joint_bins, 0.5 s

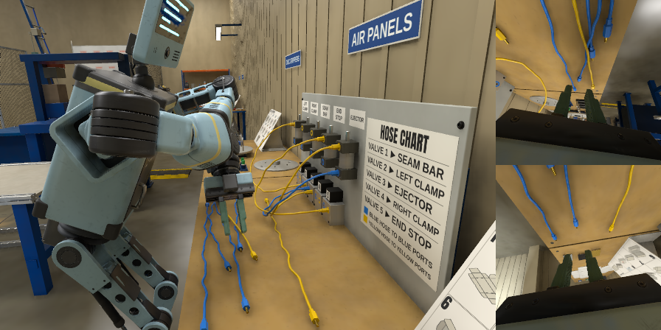R joints 145 69 -131 137 -112 106 -31, 360 -427 158, 8 -61 -79, 99 11 2, 25. L joints 133 8 -117 128 -83 97 7, 324 143 127, 16 59 -79, -96 29 3, 25. Torso joints 422. Base. Camera 331 -1044 466, 10 96 -26, 99 -11 -3

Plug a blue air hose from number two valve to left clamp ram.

48 197 159 127 52 117 96 59 97 95 119 99 141 121 183 59 128 128 128 128
